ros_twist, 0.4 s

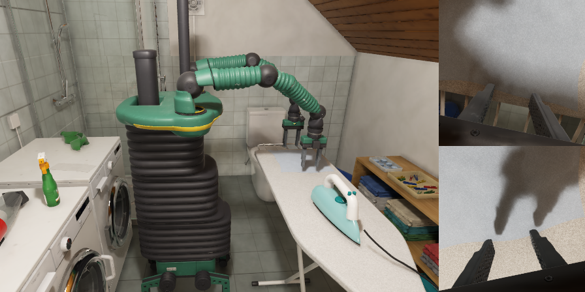R 630 -130 923, -1 0 -100, 100 0 -1, 58. L 614 137 922, 0 0 -100, -100 -1 0, 57. Base. Camera 117 -1337 1524, 5 92 -38, 100 -6 0

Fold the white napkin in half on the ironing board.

right_twist: {linear: {x: 0.002, y: 0.000, z: -0.058}, angular: {x: 0.00, y: 0.00, z: 0.00}}
right_gripper: {position: 0.058}
left_twist: {linear: {x: 0.002, y: 0.001, z: -0.058}, angular: {x: 0.00, y: 0.00, z: 0.00}}
left_gripper: {position: 0.057}
cmd_vel: {linear: {x: 0.000, y: 0.000}, angular: {z: 0.000}}
